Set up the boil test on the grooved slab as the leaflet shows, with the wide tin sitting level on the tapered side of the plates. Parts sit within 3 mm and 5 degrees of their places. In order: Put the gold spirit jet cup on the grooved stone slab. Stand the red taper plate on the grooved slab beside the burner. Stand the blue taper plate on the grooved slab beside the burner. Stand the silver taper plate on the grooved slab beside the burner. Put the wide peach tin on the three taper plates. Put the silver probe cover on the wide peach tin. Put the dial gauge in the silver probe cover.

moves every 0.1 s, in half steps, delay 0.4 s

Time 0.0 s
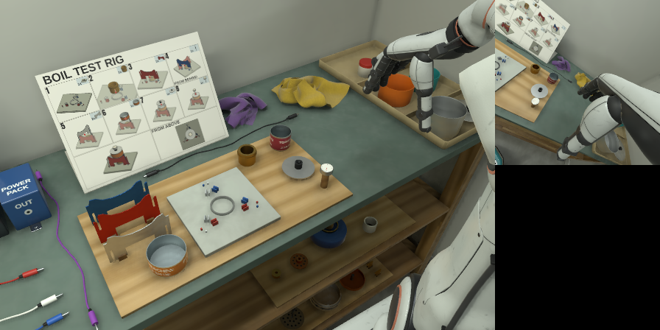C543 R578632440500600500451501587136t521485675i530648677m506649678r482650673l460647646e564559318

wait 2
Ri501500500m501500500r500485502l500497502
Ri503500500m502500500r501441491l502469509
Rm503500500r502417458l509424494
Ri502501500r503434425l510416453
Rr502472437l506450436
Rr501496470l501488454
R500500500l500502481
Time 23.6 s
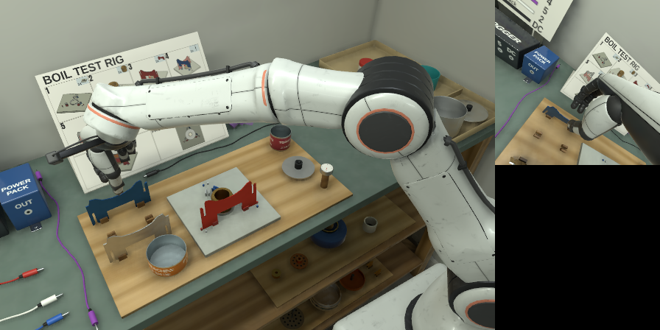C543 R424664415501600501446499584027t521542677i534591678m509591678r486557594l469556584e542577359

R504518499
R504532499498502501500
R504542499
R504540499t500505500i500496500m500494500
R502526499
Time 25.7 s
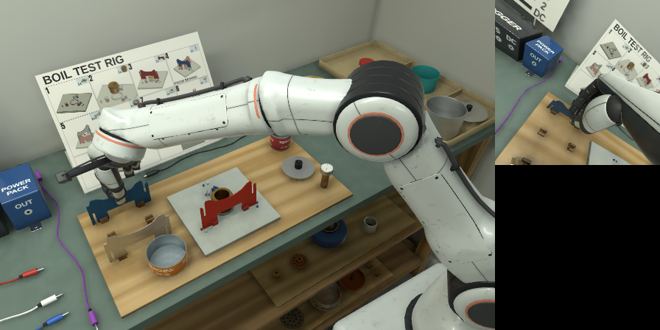C543 R424675415500600501446500584000t521556677i533576677m509575679r486557591l470556582e540579359

R551468510498456501500r500501496l500501497
R546476510498458501500
R543478506500462503500r500501496l500501497
R545478508500464503500
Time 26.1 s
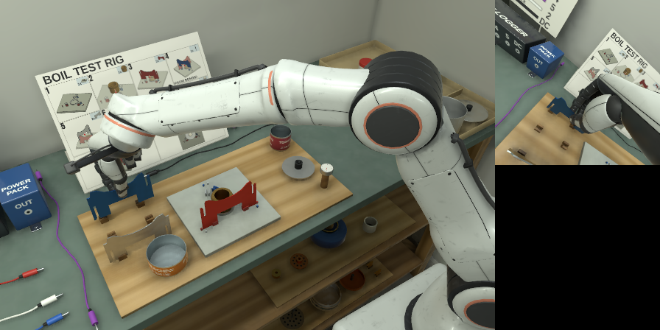C543 R431667415499600501430499572000t521557676i533576677m509574678r486557586l470557577e550572359

R545478508498462501500
R543480509498462501500r499502499l500501499
R542482508498462501500
R545480508498460501500
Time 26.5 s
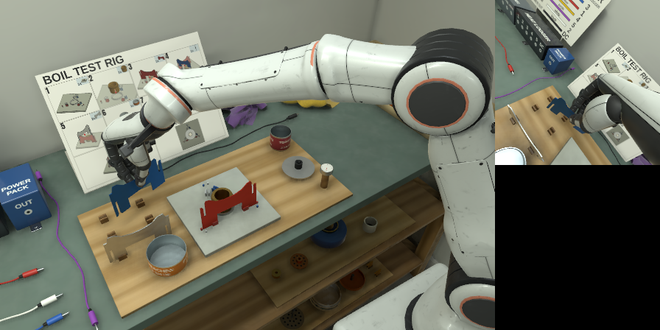C543 R440662417498600501412498547000t521557676i533576677m509574678r486558581l469559574e560567360

R549480507498456501500r500502499
R550478509497454500500
R556476509497448500500
R563476511497442502500
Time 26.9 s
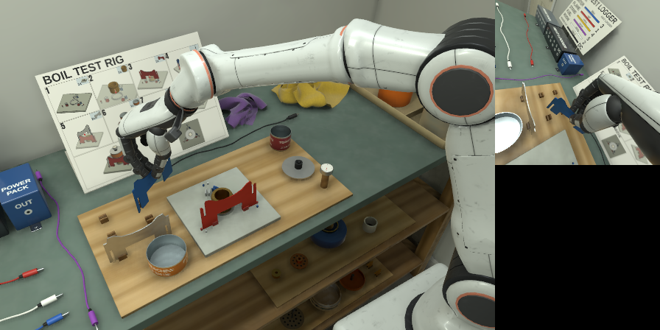C543 R448659418498600501403498523000t521557676i533576677m509574678r486560580l469560573e565565361

R571474512497436502500
R576474512497432500500
R577476513497430500500
R577478513496430498500
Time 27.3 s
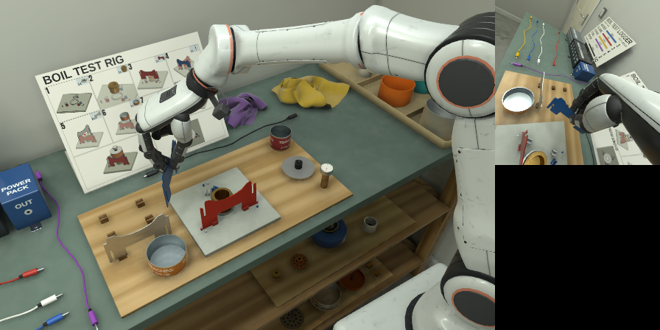C543 R459655420497600501401498486000t521557676i533576677m509574678r486561579l469560573e568565365

R573482511498434497500
R563488509498442497500
R546496507496456495500
R529508505496474495500
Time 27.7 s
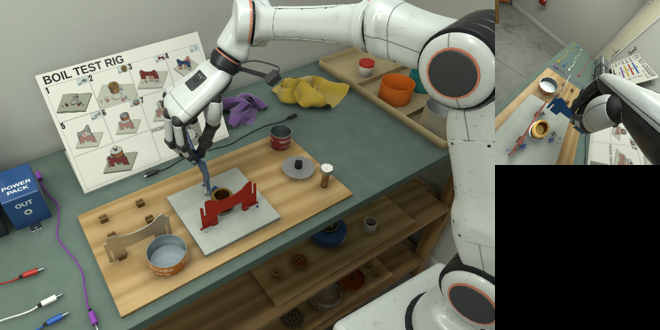C543 R475650423495600500421496439000t521557676i533576677m509574678r486561579l469560573e567568373

R517510502498486494500
hold
hold
Rt500513495i499495498
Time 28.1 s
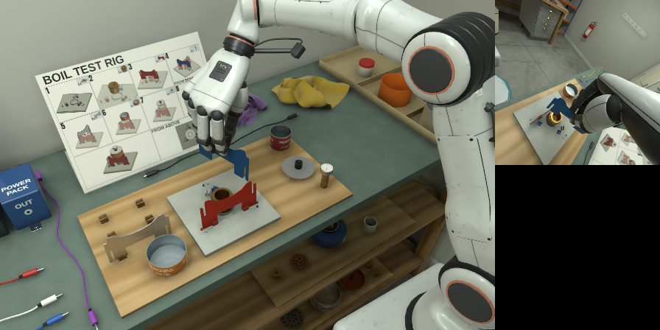C543 R486648425495600498450496413000t521557676i533576677m509574678r486561579l469560573e565572378

hold
hold
hold
R500506500499490498500
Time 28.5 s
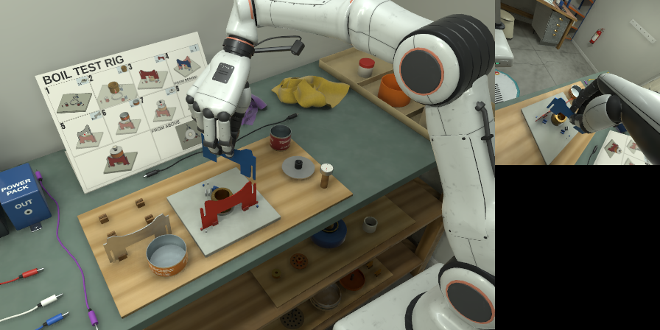C543 R488649425497600497453496412000t521557676i533576677m509574678r486561579l469560573e564572379

R498514501497480500500
R500520503
R503522500500494500500
R503522498
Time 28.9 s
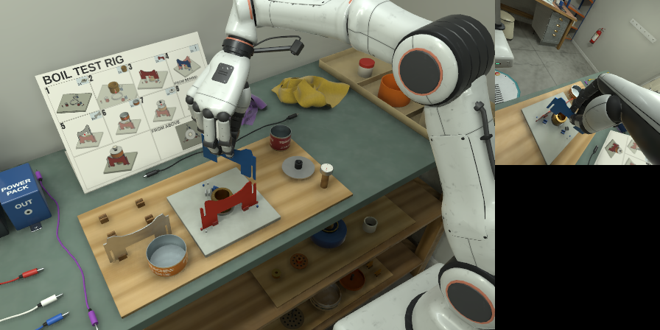C543 R488649425498600497454496411000t521557676i533576677m509574678r486561579l469560573e563573380

R503526498
R503530498
R505532496
R505532496t499513496
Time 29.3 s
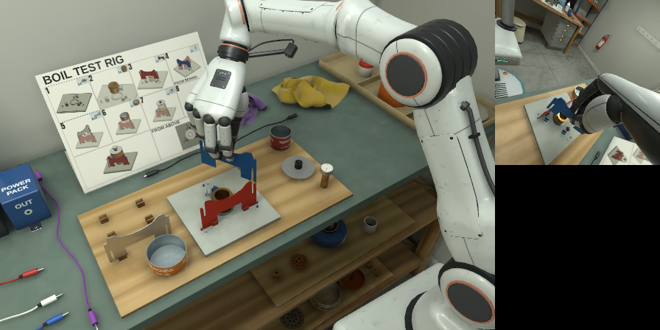C543 R487654425499600496462495407000t521557676i533576677m509574678r486561579l469560573e560576383

R503532498
R504534499504502505500
R506534498505502509500
R508528497
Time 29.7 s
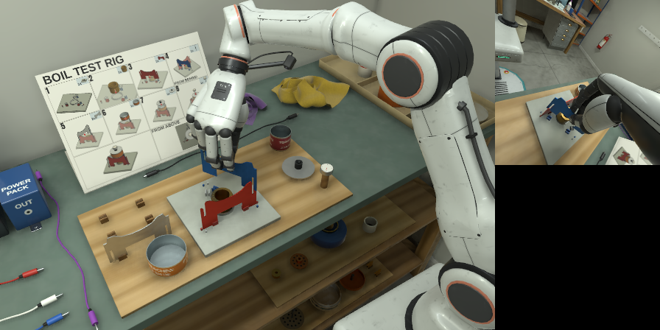C543 R487661425499600495462495407000t521557676i533576677m509574678r486561579l469560573e560576383

R504520499
R506512498
R508504497
R504500499500500497500
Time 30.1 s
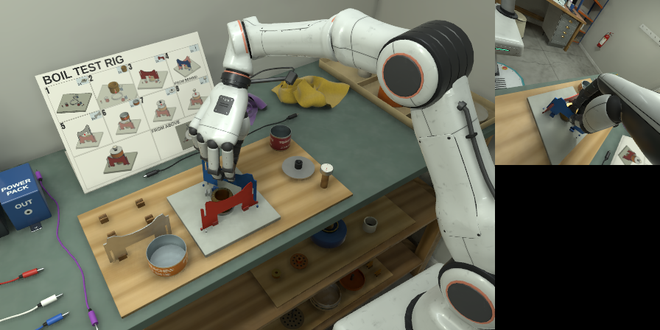C543 R488670425495600497462496408000t521557676i533576677m509574678r486561579l469560573e561576383

R500504500498500494500
R497508502496500495500
R498506501498500497500
hold
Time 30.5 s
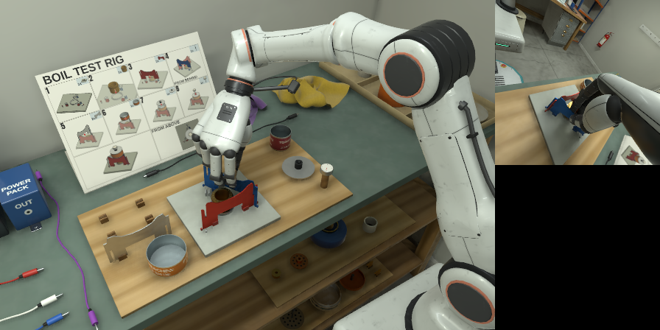C543 R488672424495600497462496408000t521557676i533576677m509574678r486561579l469560573e560576383

hold
hold
hold
hold
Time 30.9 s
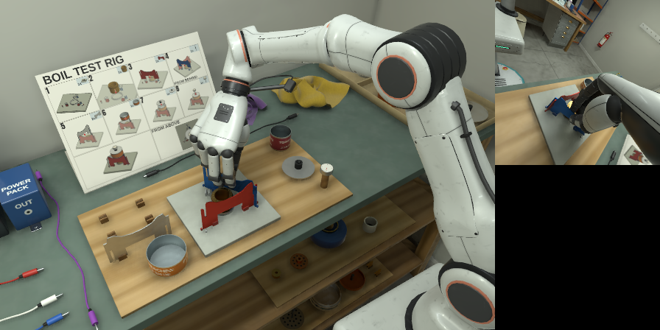C543 R488673425498600496462495408000t521557676i533576677m509574678r486561579l469560573e559578385

Rt500506498i500498499m500496498
Rt499500500i500499500m500499500
Rt500499500i500501500m500501500
Rt500499500i500502500m500502500
Rt500499500i500503500m500503500
R502498499t500498500i500503500m500503500
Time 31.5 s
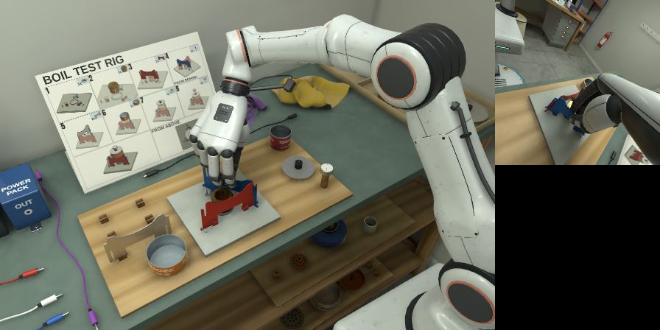C543 R488673425498600496462495408000t521556676i533576677m509574678r486561579l469560573e559578385

Rt500492500i500508501m500510500r500497504l501497503
Rt500493500r500496505l500498504
Ri500504501r500498508l501497507
Rr500499506l501499505
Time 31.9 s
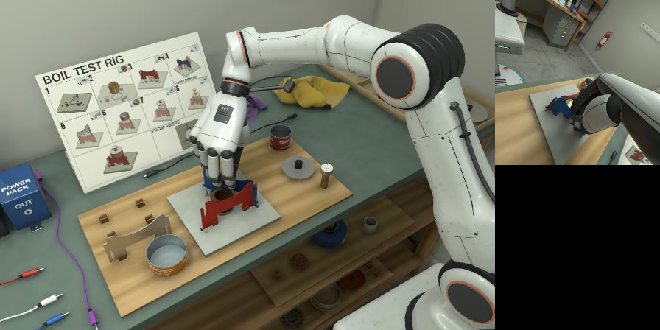C543 R488673425498600496462495408002t521554677i533579677m509577678r486561579l469560573e559578385

hold
Rr500500503l500500502
R503488500r500500503l500500502
R503472500r500500503l500500502
